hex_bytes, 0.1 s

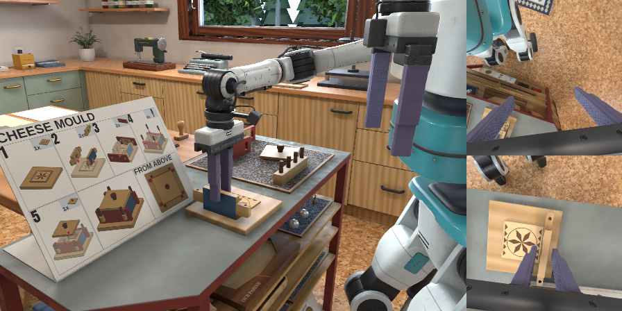R -28 391 814, 0 100 0, -57 0 -82, 32. L 228 157 537, 0 100 0, -8 0 -100, 128. Base. Camera 462, 0 34 94, 100 0 0

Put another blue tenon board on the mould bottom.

7D37D97197FE80183BC01800800800800800800000800800800
